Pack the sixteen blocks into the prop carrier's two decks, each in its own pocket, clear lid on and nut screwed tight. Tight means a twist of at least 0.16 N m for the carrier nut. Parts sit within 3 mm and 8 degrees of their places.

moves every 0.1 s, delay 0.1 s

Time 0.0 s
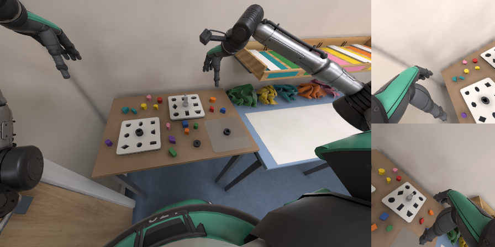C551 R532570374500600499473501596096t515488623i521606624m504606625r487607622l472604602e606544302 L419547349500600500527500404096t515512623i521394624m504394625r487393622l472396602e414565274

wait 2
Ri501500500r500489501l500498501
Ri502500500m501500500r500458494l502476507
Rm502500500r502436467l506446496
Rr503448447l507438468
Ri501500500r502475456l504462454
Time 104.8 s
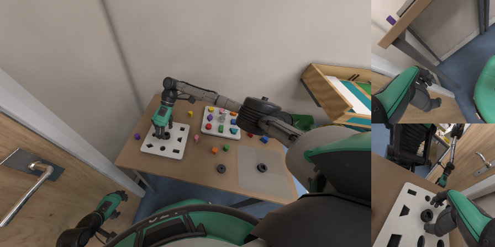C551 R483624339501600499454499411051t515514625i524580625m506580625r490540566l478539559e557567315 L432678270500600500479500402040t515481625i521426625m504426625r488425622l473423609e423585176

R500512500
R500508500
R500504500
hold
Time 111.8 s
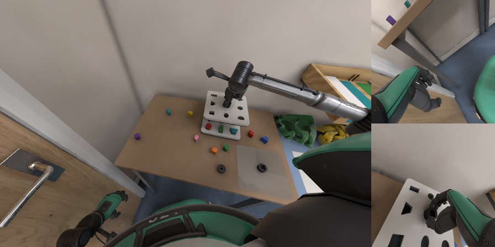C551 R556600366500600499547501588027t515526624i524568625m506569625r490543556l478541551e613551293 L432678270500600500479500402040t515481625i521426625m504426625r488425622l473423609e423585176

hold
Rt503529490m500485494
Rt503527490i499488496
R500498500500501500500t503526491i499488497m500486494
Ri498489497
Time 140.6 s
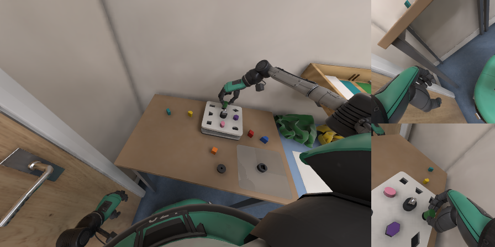C551 R561613381499600499403500525016t515531623i524562624m505563625r490543556l478542551e607552300 L432678270500600500479500402040t515481625i521426625m504426625r488425622l473423609e423585176

R500500500t500516495i499494498m500490496
Rt501520493i499493497m500489495
Rt501521493i498492497
Rt501523492i498491497m500487495
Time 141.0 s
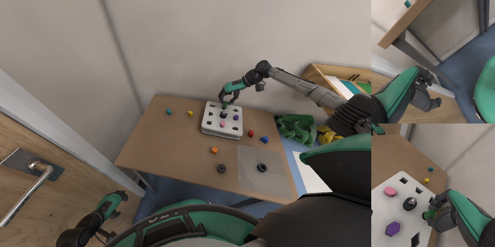C551 R561614381499600499403500525016t514531624i524562624m505563625r490543555l478542550e607552299 L432678270500600500479500402040t515481625i521426625m504426625r488425622l473423609e423585176

Rt502525491i498490497m500486494
Rt502526490i498489496m500485493
R499502500501500499500t501525491m500485494
R498504500502500499500t501523492i499489497
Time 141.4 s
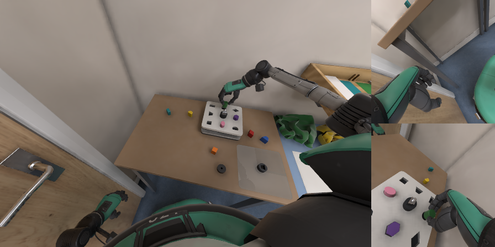C551 R561614381499600499403500525016t514532624i523562624m505563625r490543555l478542550e607552299 L432678270500600500479500402040t515481625i521426625m504426625r488425622l473423609e423585176

R499506500502500499500
R500506500t501520493i499491498m500487495
R500506500t501518494i498493498m500488495
R500507500t500515495i498495498m500490496
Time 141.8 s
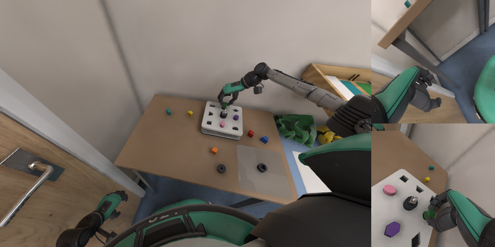C551 R561616381501600501403501525016t514531624i524561625m506563626r490543555l478542550e607553299 L432678270500600500479500402040t515481625i521426625m504426625r488425622l473423609e423585176

R500507500t500512496i499496498m500491496
R500507500t500511497i499496499m500492497
R500505500
Rt501516495i499494498m500490496l501500501
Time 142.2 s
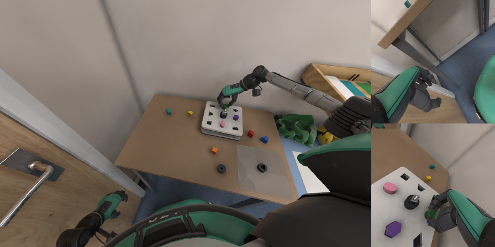C551 R560619381501600501403500525017t514530624i524562625m506563626r490543555l478542550e606554299 L432678270500600500479500402040t515481625i521426625m504426625r488425622l473423609e423585176

Rt501517495
Rt501516495
hold
hold
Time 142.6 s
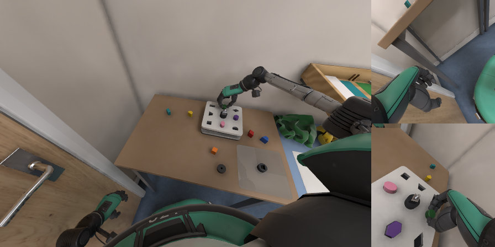C551 R560620381501600501403500525016t514530624i524561624m506563626r490543555l478542551e606554299 L432678270500600500479500402040t515481625i521426625m504426625r488425622l473423609e423585176

R500499500500501500500t500508498i499497499m500495498
Rt500501500i500500501m500499500
Rt500499500i500501500m500501500
R500500500500499500500t500498500i500502500m500502500
Ri500502499m500502499
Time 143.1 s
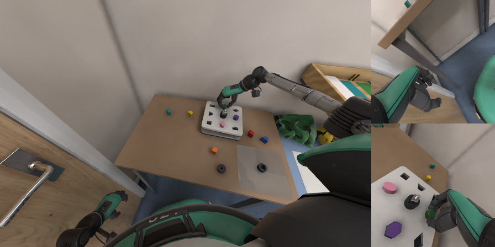C551 R561619381501600501403500526019t514529624i524563625m506564626r490543555l478542551e606554299 L432678270500600500479500402040t515481625i521426625m504426625r488425622l473423609e423585176

R500497500t500498500i500503500m500503500
R500485499500499500500t501493500i500508500m500508500r500499504l500498502
R498472495500497500500t501494500i500507501m500507500r500499503l500499503
R493468481500489500500r500498507l501498506
